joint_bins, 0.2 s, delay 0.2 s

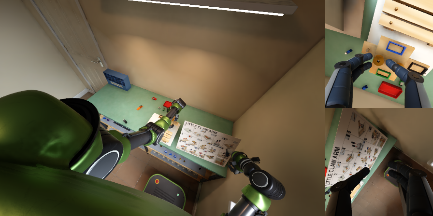R joints 17 -20 142 35 -83 129, 400 -242 1151, 26 -1 -97, -75 -63 -19, 41, tips 0 -30 145, 12 28 147, -12 29 147. L joints -6 30 53 -30 -94 -68, 626 202 950, 4 -13 -99, -25 96 -14, 30, tips 0 24 145, 12 -23 146, -12 -23 147. Torso joints 826. Base. Camera 100 34 1824, 54 28 -79, 46 -89 0

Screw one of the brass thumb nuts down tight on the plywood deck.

128 128 128 128 128 128 84 128 128 128 128 128 128 128 128 128 133 133 120 165 114 203 60 128 128 128 128 128 128 128 128 128 128 128 128 128
